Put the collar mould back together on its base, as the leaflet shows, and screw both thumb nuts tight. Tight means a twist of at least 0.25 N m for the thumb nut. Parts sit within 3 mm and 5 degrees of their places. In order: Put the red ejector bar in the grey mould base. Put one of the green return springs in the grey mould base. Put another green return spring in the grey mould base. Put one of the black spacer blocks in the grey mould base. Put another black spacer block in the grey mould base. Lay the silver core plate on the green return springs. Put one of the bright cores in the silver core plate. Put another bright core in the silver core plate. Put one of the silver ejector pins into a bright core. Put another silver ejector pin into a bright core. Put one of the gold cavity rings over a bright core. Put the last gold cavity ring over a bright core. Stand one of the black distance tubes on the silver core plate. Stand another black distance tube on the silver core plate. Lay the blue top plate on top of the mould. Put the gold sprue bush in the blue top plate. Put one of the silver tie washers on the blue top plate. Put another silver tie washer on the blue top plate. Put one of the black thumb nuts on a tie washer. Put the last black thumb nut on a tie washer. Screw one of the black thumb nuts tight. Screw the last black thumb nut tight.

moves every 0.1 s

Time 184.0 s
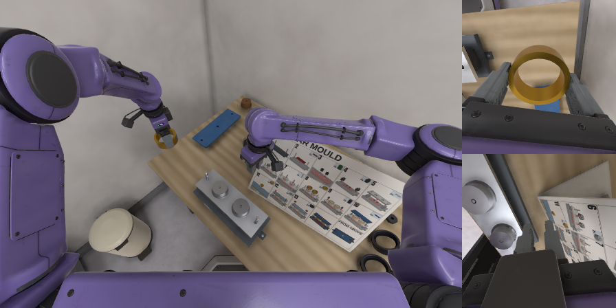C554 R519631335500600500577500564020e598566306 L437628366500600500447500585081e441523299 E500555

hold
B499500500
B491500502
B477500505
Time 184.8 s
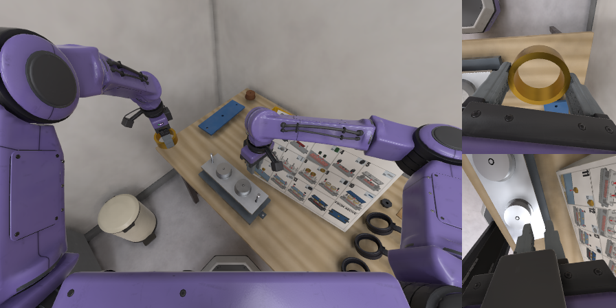C554 R519631335500600500577500564020e598566309 L437628366500600500447500585081e441523303 E500555

B448500511
B460500509
B475500506
B489500498
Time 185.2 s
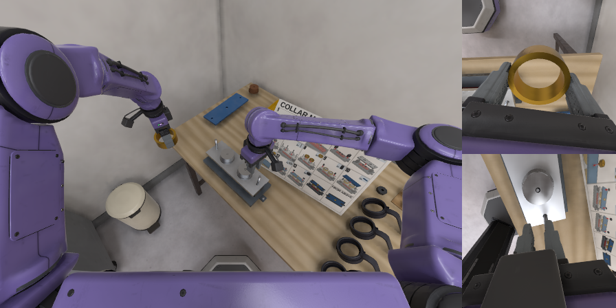C554 R519631335500600500577500564020e598566307 L437628367500600500447500585081e441523300 E500555

B492500483
L501500502 B487501464
R503500499 L503498500 B480501448
B477501441
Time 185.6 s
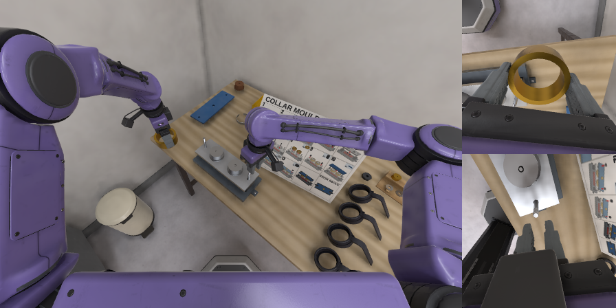C554 R520631334500600499577500564020e596565308 L438628366500600500447501585081e440523298 E500555

B478501445
B483501457
B491500477
hold
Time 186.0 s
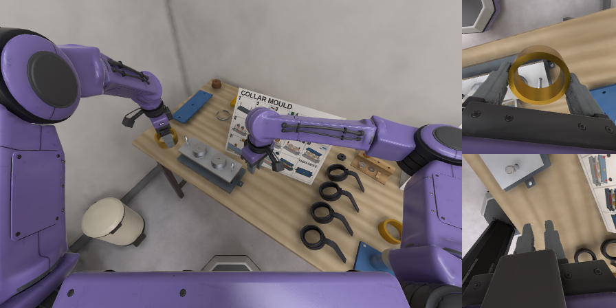C554 R519631335500600500577500564020e597566306 L437627367500600500447500585081e440523300 E500555

R497501503 L496501502
hold
hold
hold
